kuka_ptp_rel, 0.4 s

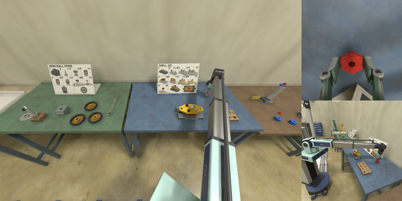R joints -11 93 248 248 0 -93 -76, 988 173 43, 0 0 -100, -100 6 0, 46. Torso joints 574. Base. Camera 22 216 716, 58 40 -71, 56 -83 0

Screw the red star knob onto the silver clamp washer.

PTP_REL {A1 -0.22, A2 3.50, A3 -2.1, A4 -2.1, A5 0.01, A6 -3.41, A7 -10.85}
GRIP(36.9)
